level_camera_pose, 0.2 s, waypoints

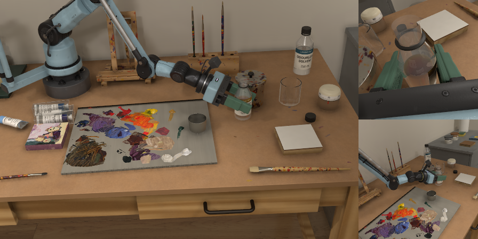R 159 687 1039, 89 34 -30, -32 0 -95, 51. Camera 753, -3 58 82, 100 6 0
R540672510589534470468500405051

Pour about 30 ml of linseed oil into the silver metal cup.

R538669510589534470468500405047
